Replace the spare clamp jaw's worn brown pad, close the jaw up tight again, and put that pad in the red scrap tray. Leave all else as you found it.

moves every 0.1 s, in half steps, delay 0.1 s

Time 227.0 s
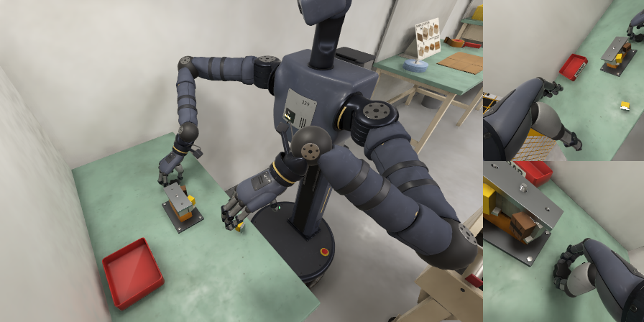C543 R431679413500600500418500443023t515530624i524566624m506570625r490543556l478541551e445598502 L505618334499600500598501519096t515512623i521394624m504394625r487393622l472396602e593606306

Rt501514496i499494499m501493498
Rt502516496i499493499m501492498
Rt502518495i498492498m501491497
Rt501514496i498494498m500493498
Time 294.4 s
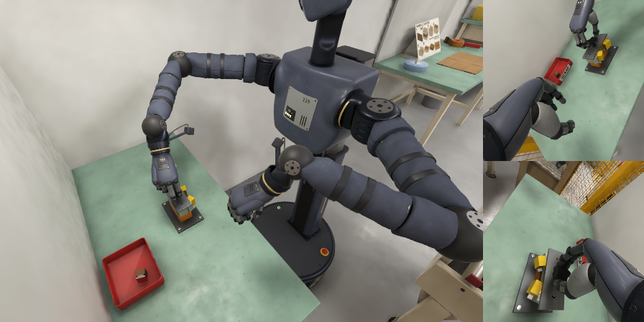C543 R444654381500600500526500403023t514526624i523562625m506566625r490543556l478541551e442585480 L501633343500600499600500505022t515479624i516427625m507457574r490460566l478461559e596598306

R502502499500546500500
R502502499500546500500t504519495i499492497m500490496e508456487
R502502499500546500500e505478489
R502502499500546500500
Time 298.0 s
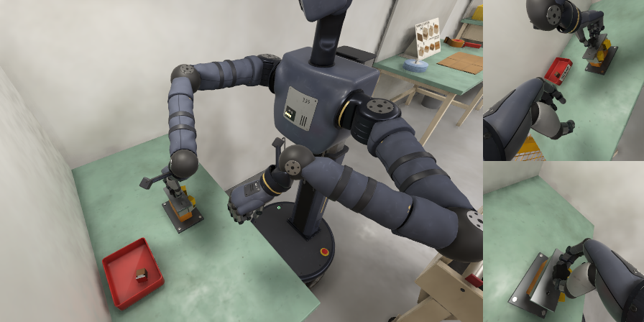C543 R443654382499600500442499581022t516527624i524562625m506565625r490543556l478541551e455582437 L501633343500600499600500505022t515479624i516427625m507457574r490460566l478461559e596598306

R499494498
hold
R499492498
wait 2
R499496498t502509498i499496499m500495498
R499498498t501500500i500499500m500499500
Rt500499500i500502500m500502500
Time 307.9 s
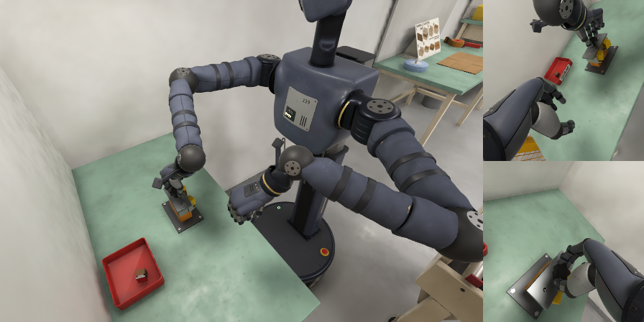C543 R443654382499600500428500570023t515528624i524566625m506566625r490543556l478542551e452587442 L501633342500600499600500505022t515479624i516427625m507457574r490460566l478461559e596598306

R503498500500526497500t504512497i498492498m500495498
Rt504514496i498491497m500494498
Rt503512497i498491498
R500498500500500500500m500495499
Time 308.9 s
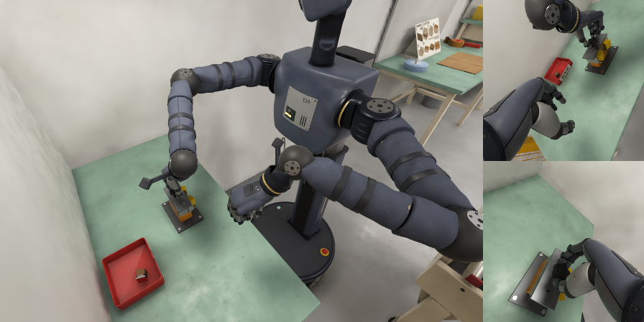C543 R443654382500600500442500581029t516525624i524570625m505569625r490543556l478542551e454586437 L501633342500600499600500505022t515479624i516427625m507457574r490460566l478461559e596597306

Rt499487500i500513500m501515500r500500504l501497503
Ri500510500m501511500r500499505l500499504
Rm501505500r501497505l500499503
Rr500497504l500501504
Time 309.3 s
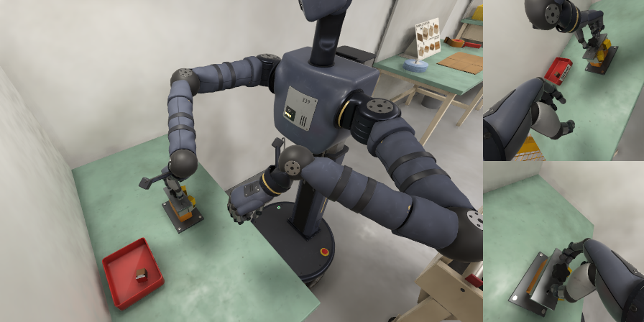C543 R443654382500600500442500581054t515513624i524582625m506583625r490542560l478540554e454586437 L501633342500600499600500505022t515479624i516427625m507457574r490460566l478461559e596597306

Rr500498503l501499504
Rr500500502l501499504
Rr500500502
hold
hold
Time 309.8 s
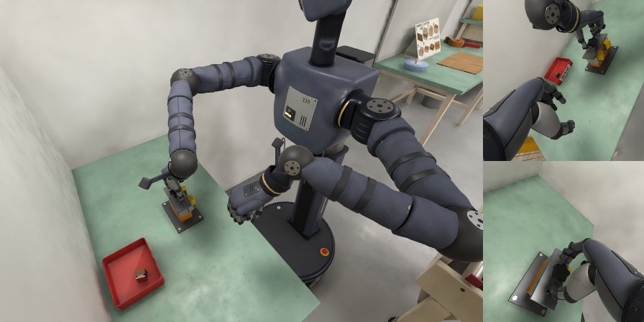C543 R443654382500600500442500581055t515512624i524582625m507582625r490540565l479539559e454586437 L501633342500600499600500505022t515479624i516427625m507457574r490460566l478461559e596597306

Rr500501501
R502500499500494500500
R500500500500458500500
R498500501500420500500e481470541
R500498503500402500500
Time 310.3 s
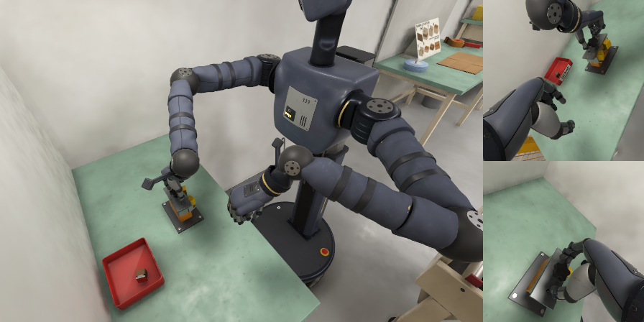C543 R443654381500600500432500574055t515512624i524582625m507582625r490540566l479539559e453585439 L501633342500600500600500505022t515479624i516427625m507457574r490460566l478461559e596597306

R501498502500398500500
R501498502500398500500e474474573
R500500500500400500500
R502500499499400498500e478486585
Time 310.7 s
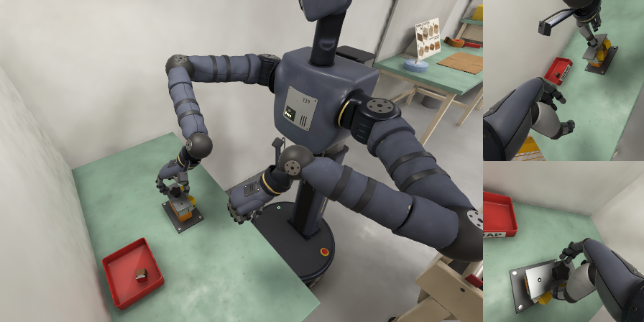C543 R443654381500600501400500508055t515512624i524582625m507582625r490540566l479539559e448578453 L501633343500600499600500505022t515479624i516427625m507457574r490460566l478461559e596597306

R501500502499398498500
R500498503498398501500e487496587
R498500501498402501500
R499500498499412498500e497492554
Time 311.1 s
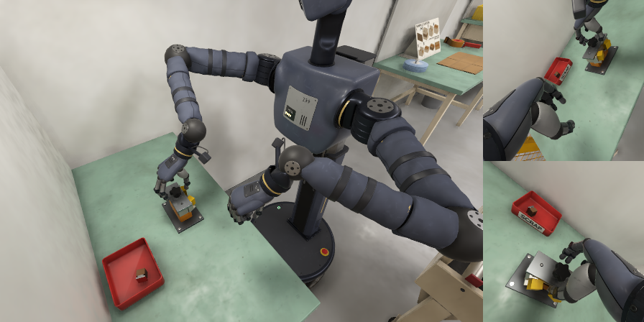C543 R444654381500600501416500445055t515512624i524582625m507582625r490540566l479539559e444576470 L501633342500600500600500505022t515479624i516427625m507457574r490460566l478461559e596597306

R497500500499426498500e504482532
R497498500499432498500
R497498500499438498500
R496498498499442498500e493534518
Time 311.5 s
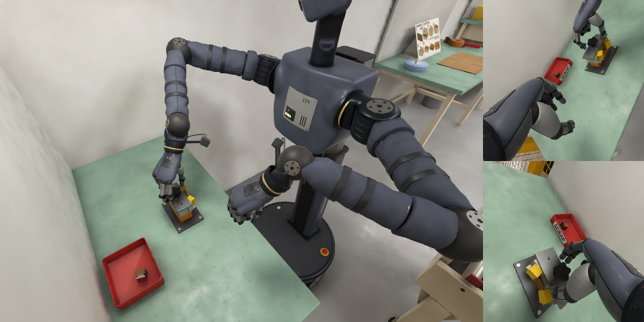C543 R444654381500600501470500405055t515512624i524582625m507582625r490540566l479539559e444574478 L501633342500600499600500505022t515479624i516427625m507457574r490460566l478461559e596598306

R497500500500442500500e487570519
R498502501500436500500e488592514
R498502501500428500500e492600499
R498502501500422500500e499592478
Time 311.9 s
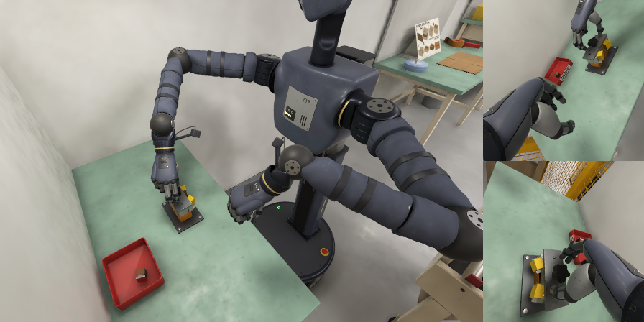C543 R444654381500600500507500400055t515512624i524582625m507582625r490540566l479539559e442586482 L501633342500600499600500505022t515479624i516427625m507457574r490460566l478461559e596597306

R497500500500412500500
R499502498500402500500
R503502498498398501500
R503500498498402501500e516502404
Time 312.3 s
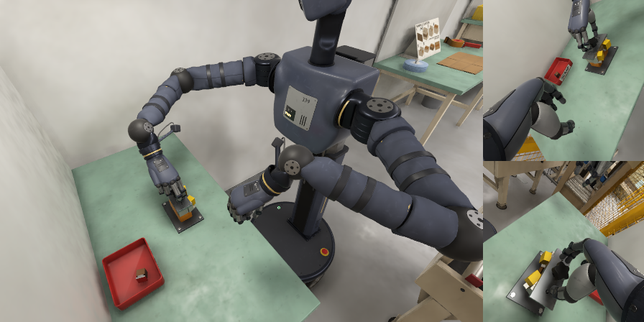C543 R443654381500600500570500428055t515512624i524582625m507582625r490540566l479539559e443600472 L501633343500600499600500505022t515479624i516427625m507457574r490460566l478461559e596597306

R502500499500436500500
R500498500501474502500
hold
hold
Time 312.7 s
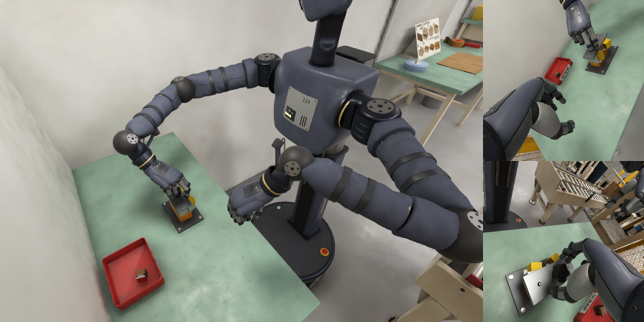C543 R444654381501600499595499468055t515512624i524582625m507582625r490540566l479539559e445601459 L501633342500600500600500505022t515479624i516427625m507457574r490460566l478461559e596597306

hold
R499500498
Rt500504500i500497500m500497500
Rt500505500i500495500m500495500
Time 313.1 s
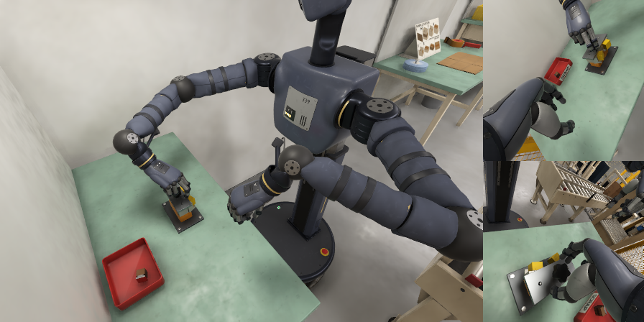C543 R444654381500600499595500468055t515512624i524582625m507582625r490540566l479539559e445601459 L501633342500600499600500505022t515479624i516427625m507457574r490460566l478461559e596597306

Rt500505500i500495500m500495500
Rt500504500i500495500m500495500
Rt500504500i500495500m500495500
Rt500504500i500495500m500495500
